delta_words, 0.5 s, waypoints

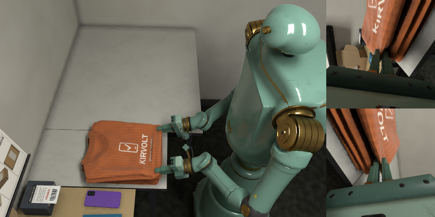R 7 1176 886, -93 36 3, -36 -93 1, 7. L 2 1176 662, -93 36 2, 36 93 0, 7. Base. Camera 1255, 1 76 65, 100 -2 0

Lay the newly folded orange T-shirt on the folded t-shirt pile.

R right 2 up 3 near 1 ccw 1 open 7 L right 2 up 2 cw 1 open 17 B500500500
